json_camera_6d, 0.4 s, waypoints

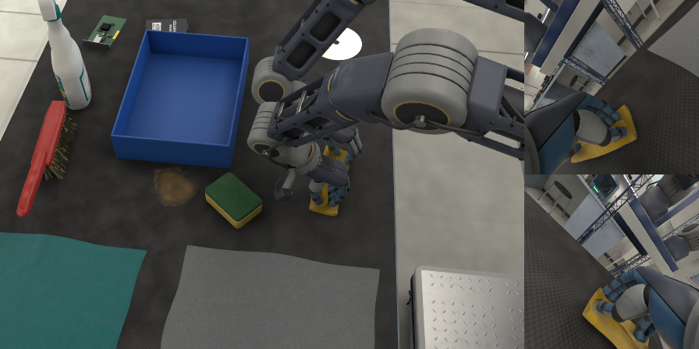R 161 -45 1199, 22 64 74, 92 11 -36, 13, tips 13 26 104, 18 52 106, 3 52 105, -11 52 102. L 120 47 1134, -3 60 80, -100 3 -6, 13, tips 12 -27 105, 18 -52 106, 3 -52 105, -11 -52 102. Camera 953, 1 -59 -80
{"right": {"position": [0.161, -0.045, 1.199], "rotation": [0.312, -0.764, 0.565, 0.925, 0.109, -0.364], "gripper": 0.013, "thumb": [0.013, 0.026, 0.104], "index": [0.018, 0.052, 0.106], "middle": [0.003, 0.052, 0.105], "ring": [-0.011, 0.052, 0.102]}, "left": {"position": [0.120, 0.047, 1.134], "rotation": [0.065, 0.803, -0.593, -0.997, 0.035, -0.062], "gripper": 0.013, "thumb": [0.012, -0.027, 0.105], "index": [0.018, -0.052, 0.106], "middle": [0.003, -0.052, 0.105], "ring": [-0.011, -0.052, 0.102]}}

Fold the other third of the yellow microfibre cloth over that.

{"right": {"position": [0.158, -0.051, 1.192], "rotation": [0.312, -0.764, 0.565, 0.925, 0.108, -0.365], "gripper": 0.007, "thumb": [0.013, 0.030, 0.105], "index": [0.018, 0.046, 0.106], "middle": [0.003, 0.047, 0.105], "ring": [-0.011, 0.046, 0.102]}, "left": {"position": [0.116, 0.041, 1.127], "rotation": [0.056, 0.802, -0.595, -0.998, 0.056, -0.018], "gripper": 0.005, "thumb": [0.013, -0.033, 0.105], "index": [0.018, -0.046, 0.106], "middle": [0.003, -0.047, 0.105], "ring": [-0.011, -0.047, 0.102]}}
